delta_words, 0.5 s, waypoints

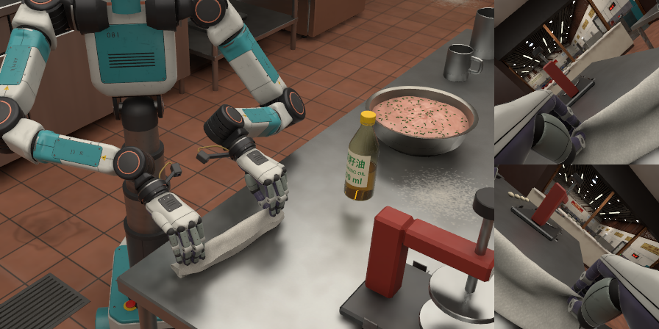R -100 860 979, 25 93 -27, 64 -36 -67, 0, tips 17 44 119, 21 60 122, 4 58 122, -12 54 119, -28 56 107. L 57 859 1125, 26 93 -27, -64 37 68, 0, tips 16 -44 119, 21 -59 122, 4 -56 122, -12 -52 120, -27 -55 107. Camera 914, 0 55 84, 100 -1 0

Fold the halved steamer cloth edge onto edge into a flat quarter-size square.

R right 30 down 6 near 33 tipaway 0t501509496i499490497m500496498r500501500l500500500 L right 31 down 7 near 32 tipaway 0t501491496i500509497m500503498l500500500
